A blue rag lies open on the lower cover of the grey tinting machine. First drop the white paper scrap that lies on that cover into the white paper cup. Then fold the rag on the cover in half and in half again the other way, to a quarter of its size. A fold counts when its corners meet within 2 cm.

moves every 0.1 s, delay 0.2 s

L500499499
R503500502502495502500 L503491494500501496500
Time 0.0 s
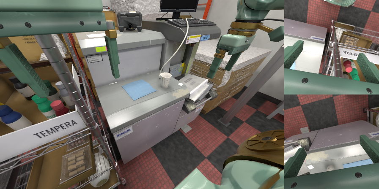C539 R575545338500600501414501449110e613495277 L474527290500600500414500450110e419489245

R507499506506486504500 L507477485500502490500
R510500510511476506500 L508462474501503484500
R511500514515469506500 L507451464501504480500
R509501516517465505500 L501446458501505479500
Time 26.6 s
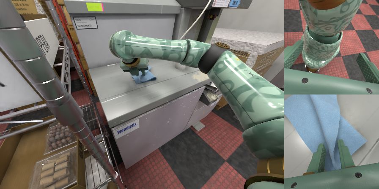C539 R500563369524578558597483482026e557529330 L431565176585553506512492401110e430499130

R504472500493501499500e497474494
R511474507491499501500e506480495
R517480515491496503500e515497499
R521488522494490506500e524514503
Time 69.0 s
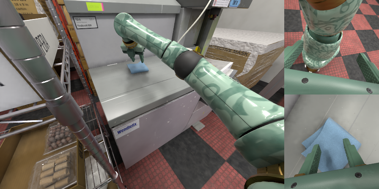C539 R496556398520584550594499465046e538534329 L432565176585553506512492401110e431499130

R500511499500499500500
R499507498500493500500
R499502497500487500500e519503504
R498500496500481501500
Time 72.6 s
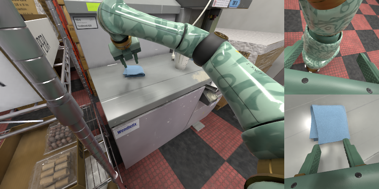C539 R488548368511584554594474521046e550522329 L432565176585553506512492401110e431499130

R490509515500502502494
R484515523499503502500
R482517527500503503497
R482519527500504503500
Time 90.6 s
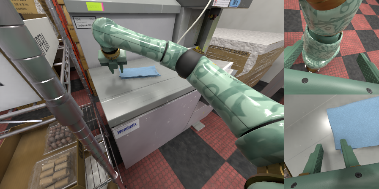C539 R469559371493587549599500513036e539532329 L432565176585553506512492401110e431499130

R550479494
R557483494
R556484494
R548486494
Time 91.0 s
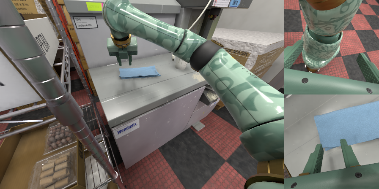C539 R483548369493587550599501513036e553526330 L432565176585553506512492401110e431499130

R537490495
R521495497
R508498499
hold
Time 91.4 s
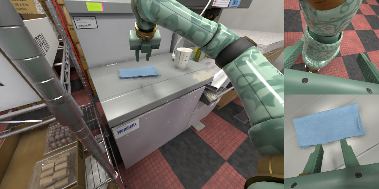C539 R502542367493586550599501513036e571524328 L432565176585553506512492401110e431499130

hold
R507505509498500501500
R514510519496499503500
R521516528493498504500
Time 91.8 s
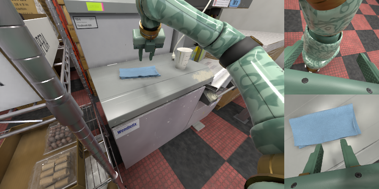C539 R505542367493587549599500513036e572524328 L432565176585553506512492401110e431499130

R524519533492497505500
R525522535492497506500
R524525533493497506500
R518530525496498504500
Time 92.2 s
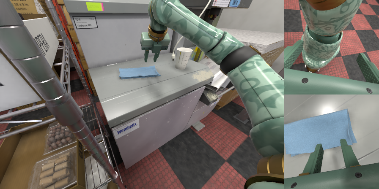C539 R513548378487590541599507515036e577531328 L432565176585553506512492401110e431499130

R511535516e509516498
R505530508500500501500
R502520503
R500513500
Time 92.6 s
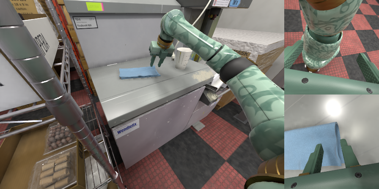C539 R520558388481592534597514517036e580539327 L432565176584553506512492401110e431499130

R500509499
R500505499
hold
hold
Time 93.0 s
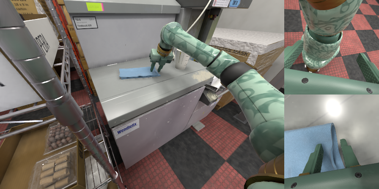C539 R521567390480592535597514517036e582543327 L432565176585553506512492401110e431499130

R499503499499500500493
R498503499499500500486
R496503499
R496502499500500500493
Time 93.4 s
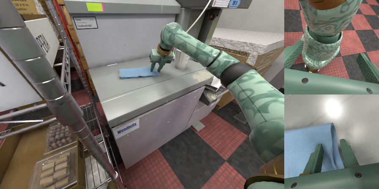C539 R521567390480592535597514518022e582543327 L432565176585553506512492401110e431499130

R496502499
R496503499500500500494
R495502499
R496503499499500499500
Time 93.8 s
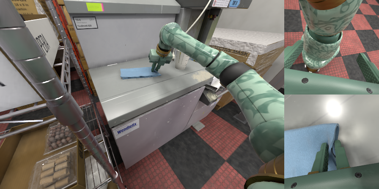C539 R520567389480592535597514517015e582543327 L432565176585553506512492401110e431499130

R496503499499500499495
R496503499
hold
R498502500
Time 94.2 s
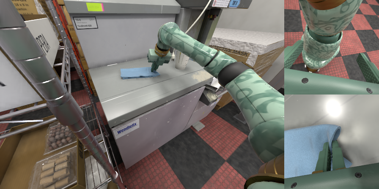C539 R518567389481592535598514517005e580543328 L432565176585553506512492401110e431499130

R497494500499500501500
R495483499
R489471498500500503500
R483464497500500504500
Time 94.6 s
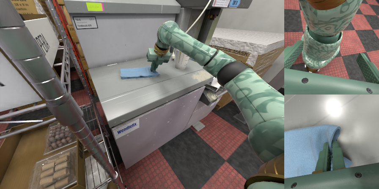C539 R517565389480592534597515517005e579542328 L432565176585553506512492401110e431499130

R477465497499500506500
R472469496499500507500
R466475495499500509500
R463481494498500510500
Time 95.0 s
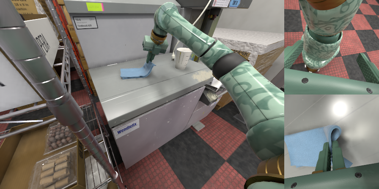C539 R509552388474591533596521517005e573536329 L432565176585553506512492401110e431499130

R466490495498500509500
R473496496499500508500
R485499498
hold
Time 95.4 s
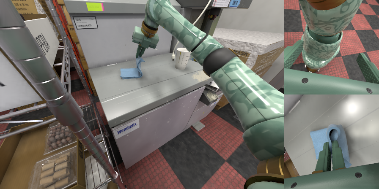C539 R496545386465588531593532516005e564533331 L432565176585553506512492401110e431499130

hold
hold
R500500499500500501500
hold
R494501499500500500500
